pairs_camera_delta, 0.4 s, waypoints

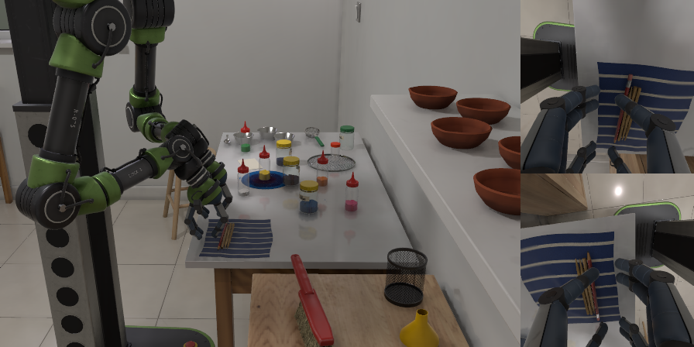R -142 156 1452, 2 93 37, -100 -1 6, 22, tips 0 -20 145, 12 19 146, -12 19 146. L -137 109 1563, 2 93 37, 100 0 -5, 21, tips 0 20 145, 12 -18 146, -12 -19 146. Base. Camera 728, -1 -93 -37

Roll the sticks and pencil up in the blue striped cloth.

R: position x=+3 y=+17 z=+6 rotation rx=+0.3 ry=-0.2 rz=+0.4 grip=+1 thumb thumb_x=+0 thumb_y=+0 thumb_z=+0 index index_x=+0 index_y=+0 index_z=+0 middle middle_x=+0 middle_y=+0 middle_z=+0 | L: position x=-2 y=+19 z=+7 rotation rx=+0.3 ry=+0.3 rz=+0.6 grip=+1 thumb thumb_x=+0 thumb_y=+0 thumb_z=+0 index index_x=+0 index_y=+0 index_z=+0 middle middle_x=+0 middle_y=+0 middle_z=+0 | base forward=+0 left=+0 turn_left=+0.0
